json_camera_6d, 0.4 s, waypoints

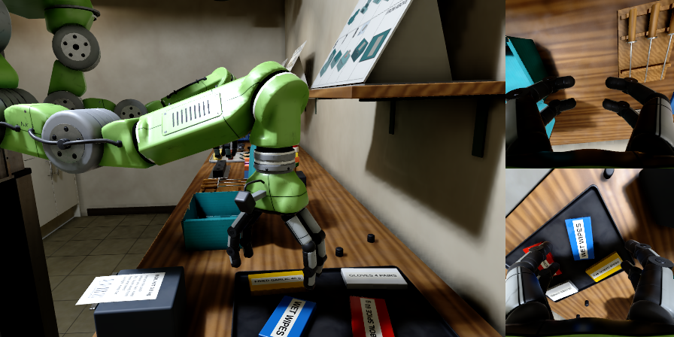R 35 146 517, 2 98 22, -86 -9 51, 107, tips 19 -63 147, 18 60 147, -18 60 146, -18 -60 146. L -89 -36 1147, 3 98 22, 15 -22 96, 39, tips 19 28 130, 18 -28 131, -18 -28 131, -18 27 131. Base. Camera 361, -3 -98 -21
{"right": {"position": [0.035, 0.146, 0.517], "rotation": [-0.517, 0.196, -0.833, -0.856, -0.095, 0.509], "gripper": 0.107, "thumb": [0.019, -0.063, 0.147], "index": [0.018, 0.060, 0.147], "middle": [-0.018, 0.060, 0.146], "ring": [-0.018, -0.060, 0.146]}, "left": {"position": [-0.089, -0.036, 1.147], "rotation": [-0.987, -0.001, 0.158, 0.154, -0.219, 0.964], "gripper": 0.039, "thumb": [0.019, 0.028, 0.130], "index": [0.018, -0.028, 0.131], "middle": [-0.018, -0.028, 0.131], "ring": [-0.018, 0.027, 0.131]}, "base": [0.000, 0.000, 0.000]}

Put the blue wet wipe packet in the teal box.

{"right": {"position": [0.055, 0.155, 0.512], "rotation": [-0.425, 0.202, -0.883, -0.905, -0.066, 0.420], "gripper": 0.081, "thumb": [0.019, -0.050, 0.147], "index": [0.018, 0.048, 0.146], "middle": [-0.018, 0.046, 0.146], "ring": [-0.018, -0.046, 0.146]}, "left": {"position": [-0.089, -0.036, 1.147], "rotation": [-0.988, -0.002, 0.157, 0.154, -0.218, 0.964], "gripper": 0.040, "thumb": [0.019, 0.028, 0.130], "index": [0.018, -0.028, 0.131], "middle": [-0.018, -0.028, 0.131], "ring": [-0.018, 0.028, 0.131]}, "base": [0.000, 0.000, 0.000]}
